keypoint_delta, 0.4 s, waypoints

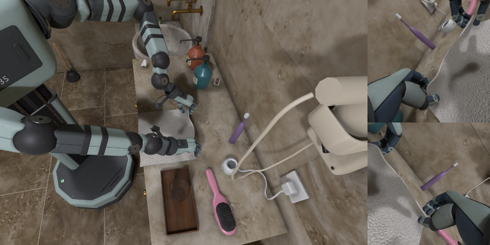R 81 698 314, 35 93 7, 91 -36 19, 14, tips 13 26 105, 18 52 105, 4 53 105, -10 53 103. L 61 707 504, 12 99 0, -98 12 13, 15, tips 12 -25 104, 17 -53 105, 3 -53 105, -11 -54 102. Camera 737, 6 84 53, 100 -7 0

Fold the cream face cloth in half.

R505485500487505498514495503t500492500i500508500m500507500r500508500 L505480500487502502513498499t500506500i500494500m500494500r500494500
